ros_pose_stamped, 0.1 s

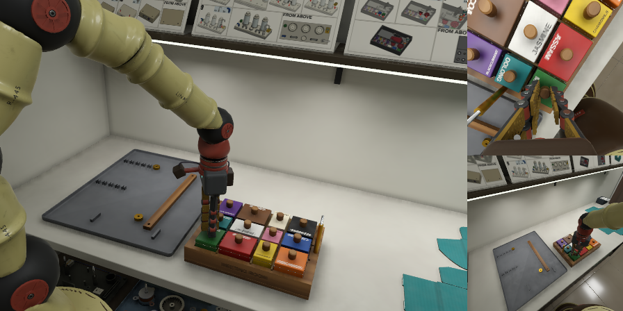R 464 3 959, 0 -1 -100, -55 -84 0, 19. Base. Camera -55 -549 1545, 65 61 -45, 71 -70 6
pose: {position: {x: 0.4644, y: 0.0029, z: 0.9593}, orientation: {x: 0.958, y: -0.286, z: 0.001, w: 0.002}}
gripper: {position: 0.0190}
base: {forward: 0.0000, left: 0.0000, turn_left: 0.000}

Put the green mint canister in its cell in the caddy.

pose: {position: {x: 0.4641, y: 0.0032, z: 0.9581}, orientation: {x: 0.958, y: -0.286, z: 0.001, w: 0.002}}
gripper: {position: 0.0333}
